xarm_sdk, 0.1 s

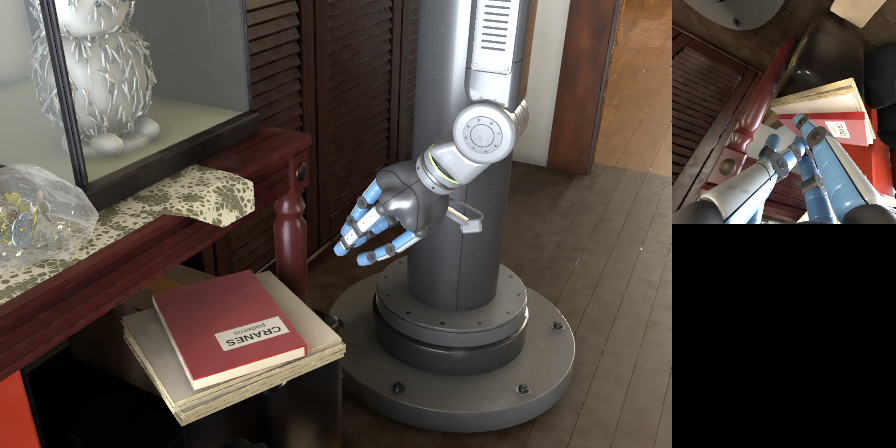R 224 -245 394, -45 -46 -76, 53 -83 19, 0, tips 0 23 136, 21 5 155, -1 31 157, -21 3 156. Camera 1012 -490 844, -86 23 -46, 26 97 -1
arm.set_servo_cartesian([223.6, -245.5, 393.9, 165.9, 38.0, 23.6])
arm.set_gripper_position(0)
arm.move_thumb(0.0, 22.5, 136.1)
arm.move_index(21.4, 4.8, 155.0)
arm.move_middle(-1.1, 30.6, 157.1)
arm.move_ring(-21.4, 2.7, 155.5)

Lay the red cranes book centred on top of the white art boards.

finish()
